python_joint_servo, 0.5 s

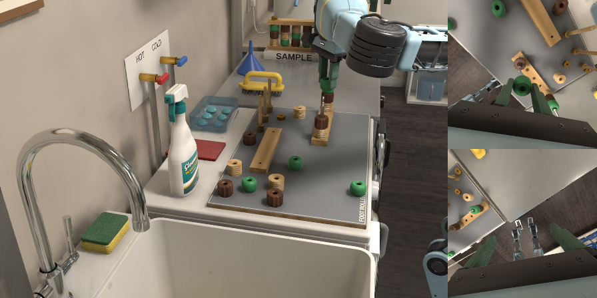R joints 133 20 -78 97 -69 106 -99, 428 -56 1173, 0 0 -100, 0 -100 0, 110. L joints 131 64 -98 119 101 -93 -66, 423 302 1038, 0 0 -100, 86 -52 0, 36. Torso joints 437. Base. Camera -92 1441 1509, 53 -69 -48, -80 -59 -3
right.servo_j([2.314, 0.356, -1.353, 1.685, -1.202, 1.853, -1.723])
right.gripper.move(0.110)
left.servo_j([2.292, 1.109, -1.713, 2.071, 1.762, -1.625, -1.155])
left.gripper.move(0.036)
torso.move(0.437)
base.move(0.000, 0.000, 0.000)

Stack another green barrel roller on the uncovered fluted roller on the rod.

right.servo_j([2.313, 0.357, -1.353, 1.686, -1.203, 1.852, -1.724])
left.servo_j([2.275, 1.159, -1.735, 2.071, 1.729, -1.609, -1.208])
left.gripper.move(0.026)
